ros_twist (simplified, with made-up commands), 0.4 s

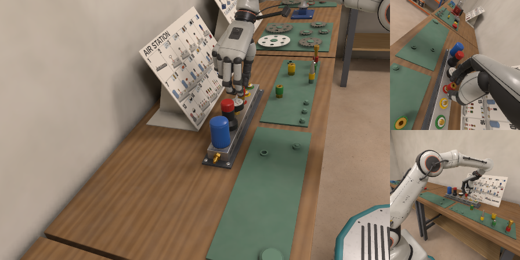R 665 -73 92, 2 0 -100, 21 98 0, 28, tips 22 42 177, 34 92 179, 9 92 178, -14 57 94, -30 55 84. Base. Camera 396 801 598, 38 -72 -58, -92 -37 -13

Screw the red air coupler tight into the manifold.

twist: {linear: {x: 0.001, y: -0.002, z: 0.002}, angular: {x: -0.01, y: 0.01, z: 0.79}}
gripper: {position: 0.018}
thumb: {thumb_x: 0.000, thumb_y: 0.012, thumb_z: 0.000}
index: {index_x: 0.000, index_y: -0.018, index_z: -0.002}
middle: {middle_x: 0.000, middle_y: -0.013, middle_z: 0.000}
ring: {ring_x: 0.000, ring_y: 0.000, ring_z: 0.000}
little: {little_x: 0.000, little_y: 0.000, little_z: 0.000}
cmd_vel: {linear: {x: 0.000, y: 0.000}, angular: {z: 0.000}}
